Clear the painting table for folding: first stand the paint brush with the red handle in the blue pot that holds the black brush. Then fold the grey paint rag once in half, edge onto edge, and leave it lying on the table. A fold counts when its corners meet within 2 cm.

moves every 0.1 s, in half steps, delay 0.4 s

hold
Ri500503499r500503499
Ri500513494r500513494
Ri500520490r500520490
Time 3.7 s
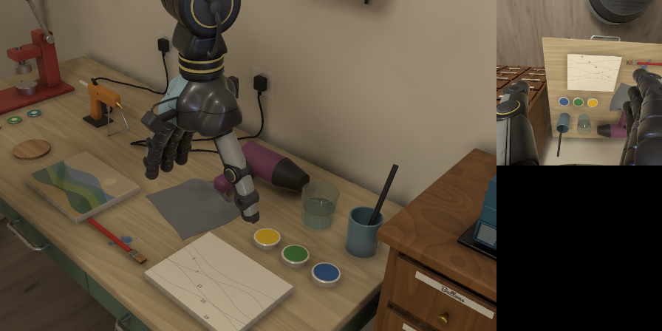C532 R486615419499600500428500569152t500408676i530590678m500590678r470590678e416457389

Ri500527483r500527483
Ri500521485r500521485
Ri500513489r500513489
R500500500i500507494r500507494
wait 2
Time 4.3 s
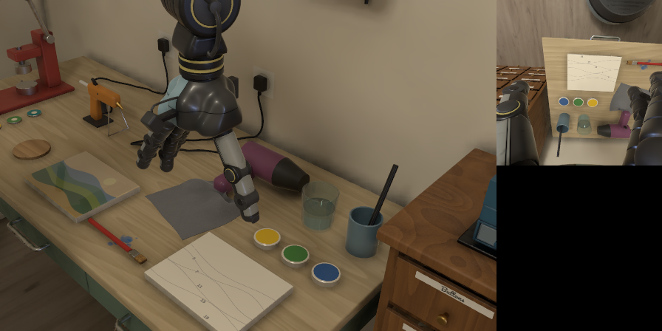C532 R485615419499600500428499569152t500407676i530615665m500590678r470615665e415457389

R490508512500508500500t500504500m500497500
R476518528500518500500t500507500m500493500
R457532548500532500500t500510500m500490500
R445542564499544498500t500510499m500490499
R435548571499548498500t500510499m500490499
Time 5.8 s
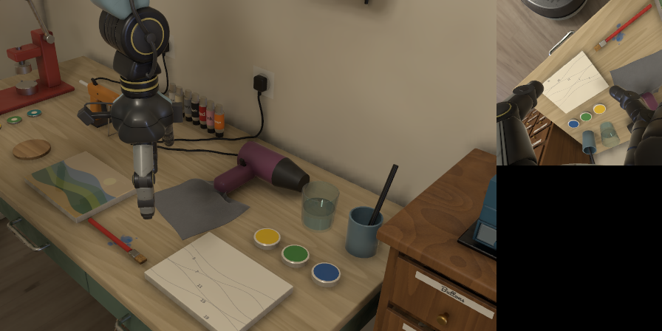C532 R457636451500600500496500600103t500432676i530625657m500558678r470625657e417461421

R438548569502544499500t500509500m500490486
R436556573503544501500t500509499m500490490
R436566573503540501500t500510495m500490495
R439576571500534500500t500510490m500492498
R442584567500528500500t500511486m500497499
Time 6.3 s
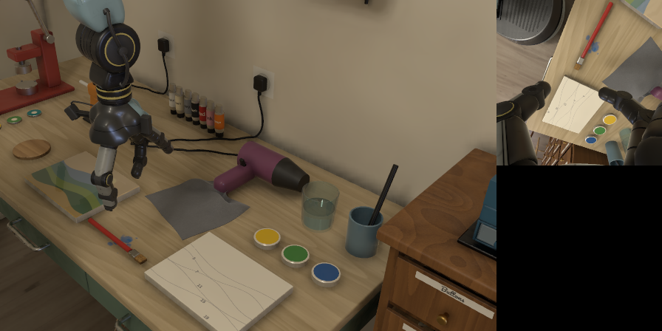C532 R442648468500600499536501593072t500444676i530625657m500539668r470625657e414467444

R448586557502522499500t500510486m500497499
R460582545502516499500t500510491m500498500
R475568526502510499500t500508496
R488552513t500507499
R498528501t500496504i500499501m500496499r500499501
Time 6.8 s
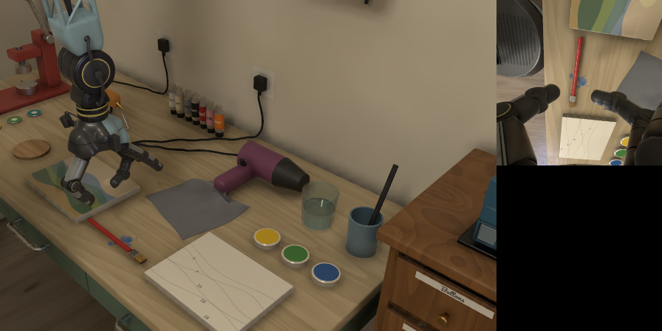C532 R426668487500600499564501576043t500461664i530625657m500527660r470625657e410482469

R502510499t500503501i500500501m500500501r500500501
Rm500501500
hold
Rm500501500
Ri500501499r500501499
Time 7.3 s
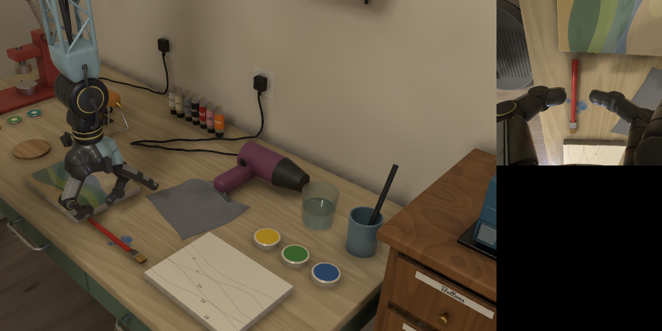C532 R422681491500600500569500572032t500468659i530625657m500524660r470625657e412496482

R499504498
R500518496
R500532491
R501542488
R499544489
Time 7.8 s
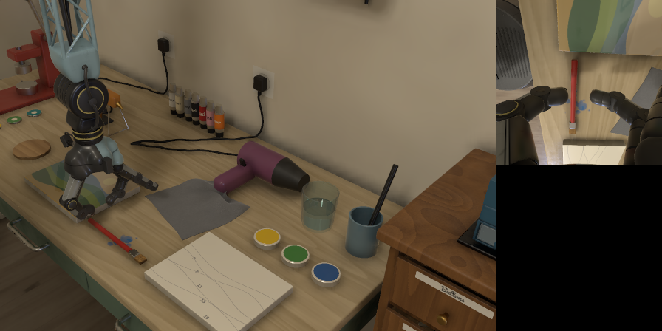C532 R422681491501600500569500572030t500472658i530624658m500525660r470624658e413496481

R499536494
R499524498
R500516500
R500512500
hold
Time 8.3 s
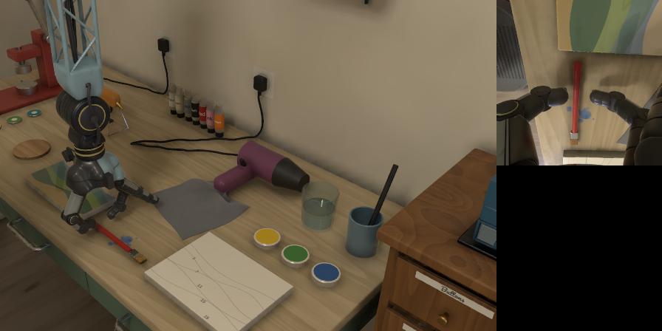C532 R422691489500600500569500572030t500472658i530623658m500525660r470623658e418504483

hold
hold
R500506500
R500510500
R500508500
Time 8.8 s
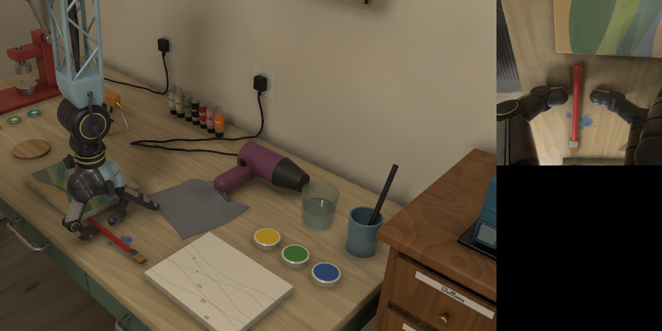C532 R422694489501600500569500572030t500472658i530623658m500525660r470623658e420508485

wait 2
Rt500503500m500497500
Rt500504500m500495500
hold
Rt500503501m500496501
Rt500503501m500496501
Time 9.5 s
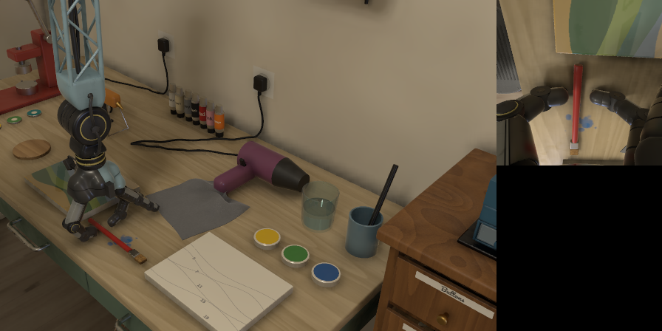C532 R422695489500600500569500572030t500472658i530623658m500525660r470623658e420509485

Rm500495500
Rt500503500m500495500
Rt500504500m500495500
Rm500495500
Rt500504500m500495500
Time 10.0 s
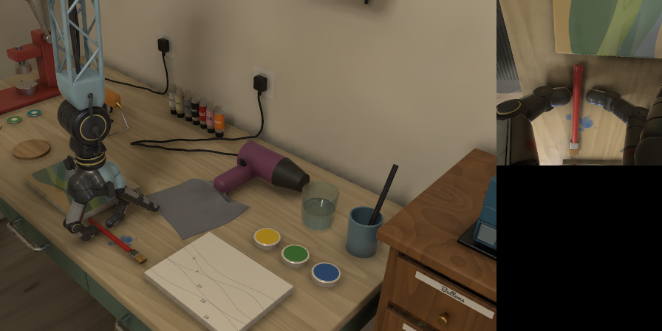C532 R422695489500600500569500572019t500477658i530623658m500519660r470623658e420509485

Rt500504500m500495500
Rt500499500m500500501
Rt500500499i500500499m500498499r500500499
Rt500501499i500496503m500496498r500496503
Ri500493506r500493506
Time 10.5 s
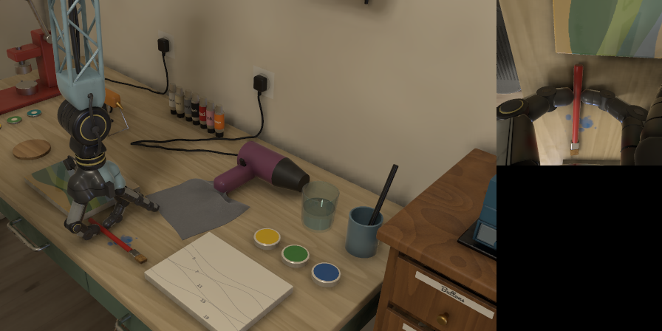C532 R422695489500600500569500572008t500481657i530623658m500512660r470623658e420509485

Rt500503499i500494505m500496498r500494505
R499504498i500495504r500495504
Ri500494504r500495504
Rm500496498r500494504
R498498496497500504500
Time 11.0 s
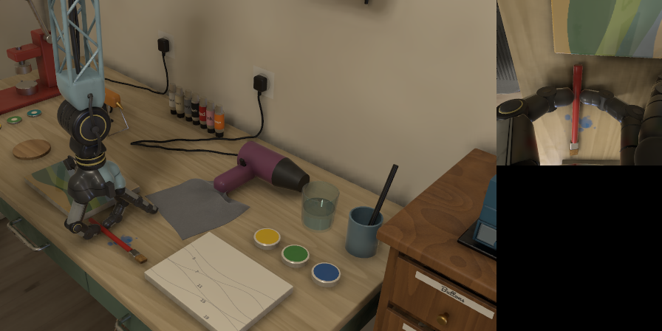C532 R422695489501600501569499572007t500481657i530618663m500510659r470618663e420509485

R498488496i500492506
R507470496501502502500i500492505r500493505
R521448498505508497500i500494504r500492505
R537424497511514495500t500503500
R549404495515520495500t500502500i500496502m500498500
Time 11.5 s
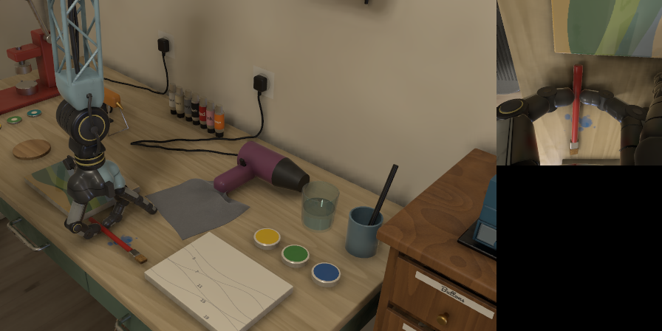C532 R422694489501600501569498572006t500481657i530614666m500510659r470614666e421509484

R561394496521524492500t500500502i500517487m500502503r500519486
R569392495521526489500t500503501m500500502
R578406494525528487500t500505501
R585428495528532488500t500505500i500506495e528454399
R561462496521522492500t500505500m500499500e520480441
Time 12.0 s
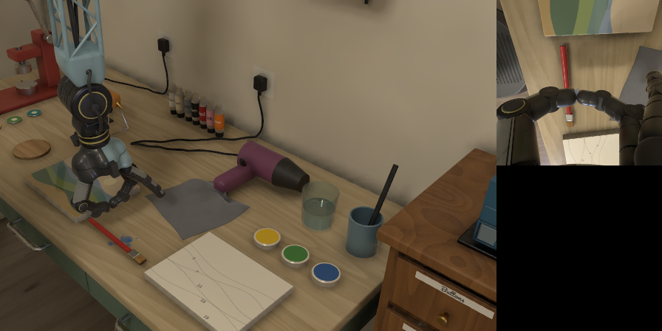C532 R430676489506599510577490563000t500484657i530606671m500506658r470606671e422494472

Rt500501499i500500499m500498499e510496479
Rt500501499i500496503m500496498r500497503
Ri500494505r500495504
Ri500494505r500494505
R494504501498498501500t500501499m500498499
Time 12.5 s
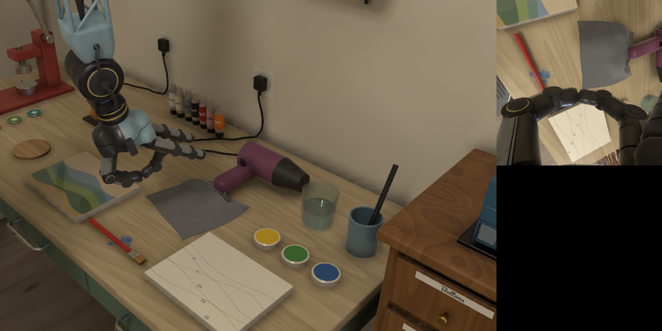C532 R448658488518595526587472542000t500488658i530625657m500508660r470625657e426478448

R479518502491490504500t500496500i500501500m500505500r500501499
R461534502484482508500t500489500i500505496m500514500r500504496
R442550505479474511500t500486501i500506495m500517500r500506495
R431560505474470511500t500488501
R427566505471468513500m500507500
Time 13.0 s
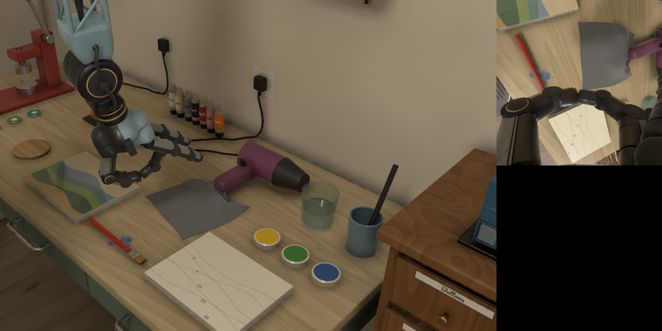C532 R447659488518595525586473543000t500487658i530618663m500507660r470619662e427479448

R429568506472472512500t500497500
R442566505480480510500t500499499
R458560501489488505500
R470548499
R482532500
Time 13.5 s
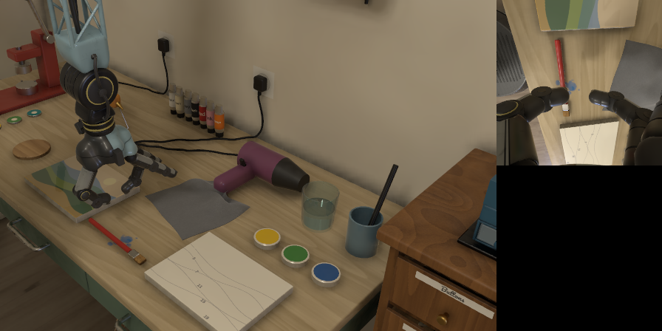C532 R432672489505599509576490565028t500473659i530624658m500524660r470625657e420487467

R491516500
hold
hold
R502516499
R504532498500502500500
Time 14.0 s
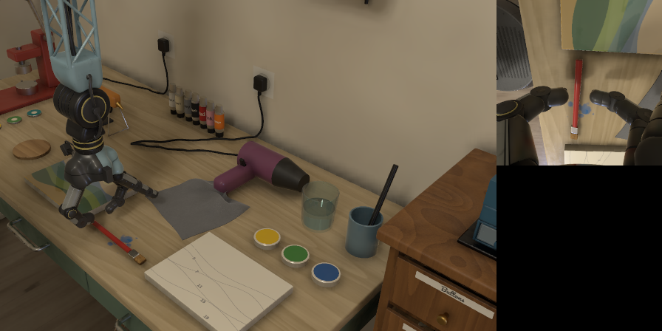C532 R421686489500600500569500572029t500472658i530624657m500525660r470625657e416500482

R504540498
R502534499
R502524499
R502516499
R499510498
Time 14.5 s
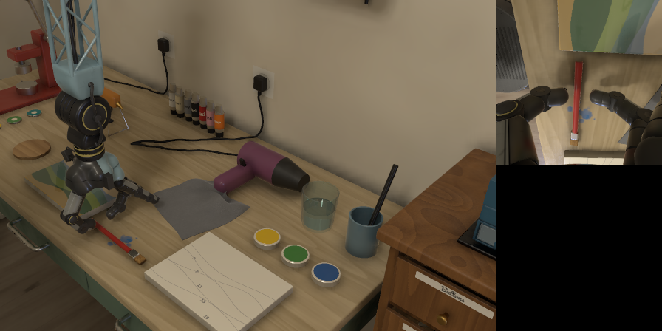C532 R422691489500600500569500572029t500472658i530624657m500525660r470625657e418504483

hold
hold
Rt500503501m500497501
Rt500505501m500496501
Rm500496501
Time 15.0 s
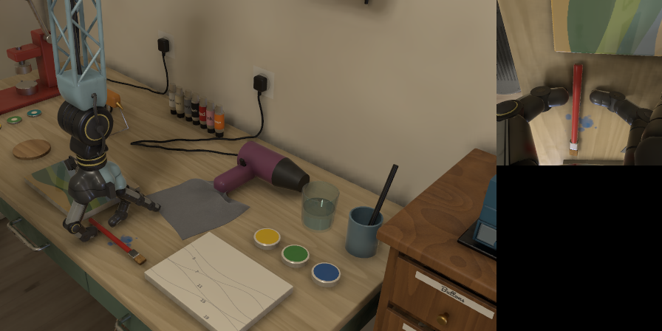C532 R422695489500600500570500572029t500473657i530624657m500525659r470625657e420509485

R500504500m500496501
Rt500502501m500496501
Rt500502501m500496501
Rt500503500m500495500
Rt500503500m500495500
Rt500504500m500495500
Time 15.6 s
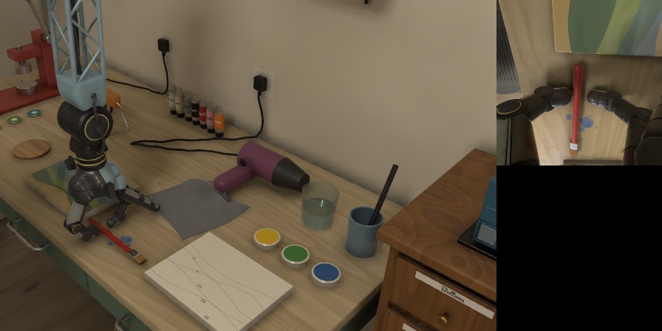C532 R422695489500600500570500572020t500477657i530624657m500521660r470625657e420509485

Rm500496501
Rt500503501m500496501
Rt500503501m500496501
Rt500500499i500499501m500499499r500499501
Rt500501499i500494505m500497498r500495504
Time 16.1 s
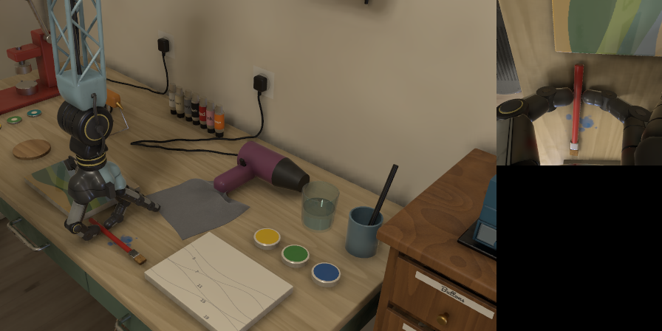C532 R422695489500600500570500572010t500481657i530624657m500514659r470625657e420509485

Ri500493506r500492507
Rt500502500i500492506m500495499r500492506
Ri500492506m500496499r500492506
Ri500492506r500492506
Rt500503499i500492506m500496498r500492506
Rt500505498i500492506m500494497
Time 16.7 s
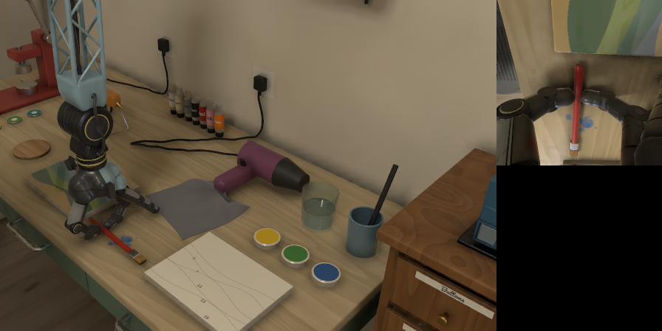C532 R422695489500600500570500572007t500482657i530621660m500512659r470622660e420509485

R497502499m500493497r500492506
Ri500492505
Ri500492505r500492505
Rt500505498i500492505m500493496r500492505
R498504496i500492505r500492505
